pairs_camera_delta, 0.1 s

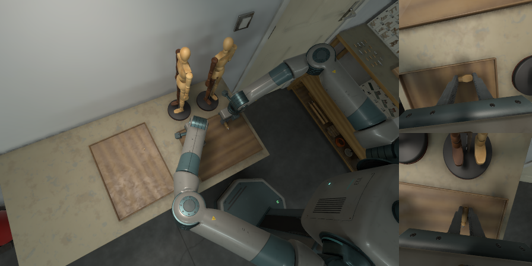R 141 -69 1132, -16 30 94, 87 -41 28, 18. L -41 57 1056, -14 34 93, -45 -86 25, 44. Base. Camera 1028, 14 -35 -93

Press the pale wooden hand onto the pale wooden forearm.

R: position x=+0 y=+0 z=+0 rotation rx=+0.0 ry=+0.0 rz=+0.0 grip=-18 | L: position x=+0 y=+0 z=+1 rotation rx=+0.0 ry=+0.1 rz=+0.0 grip=-1 | base forward=+0 left=+0 turn_left=+0.0
